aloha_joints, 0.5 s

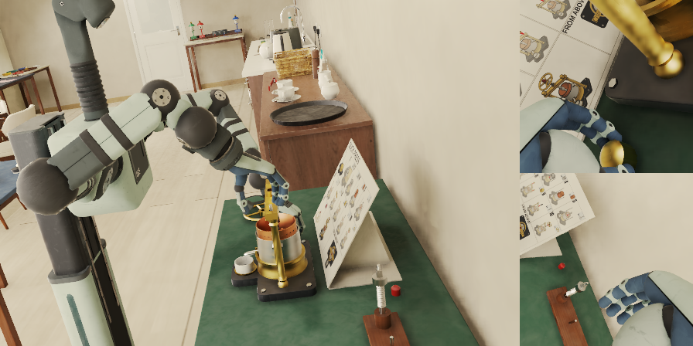R joints 152 76 57 105 75 -17 -81, 452 -370 381, 0 0 -100, 91 42 0, 49, tips 12 8 104, 17 70 106, 4 70 105, -11 70 102. L joints 91 43 40 101 5 19 -76, 490 190 19, 0 0 -100, -86 51 0, 21, tips 13 -21 104, 20 -54 105, 6 -56 105, -9 -34 53. Torso joints 728. Base. Camera 517 -1233 759, -6 94 -34, 99 1 -15
[1.596, 0.754, 0.692, 1.757, 0.085, 0.339, -1.319, 0.26, 0.013, -0.021, 0.104, 0.020, -0.054, 0.105, 0.006, -0.056, 0.105, -0.009, -0.034, 0.053, 2.657, 1.330, 0.986, 1.837, 1.310, -0.302, -1.420, 0.61, 0.012, 0.008, 0.104, 0.017, 0.070, 0.106, 0.004, 0.070, 0.105, -0.011, 0.070, 0.102, 0.728, 0.000, 0.000, 0.000]

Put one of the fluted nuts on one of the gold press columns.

[1.694, 0.791, 0.687, 1.838, 0.153, 0.339, -1.287, 0.07, 0.015, -0.037, 0.099, 0.019, -0.047, 0.103, 0.005, -0.047, 0.102, -0.009, -0.035, 0.049, 2.657, 1.330, 0.986, 1.837, 1.311, -0.302, -1.420, 0.60, 0.012, 0.008, 0.104, 0.017, 0.070, 0.106, 0.004, 0.070, 0.105, -0.011, 0.071, 0.102, 0.728, 0.000, 0.000, 0.000]
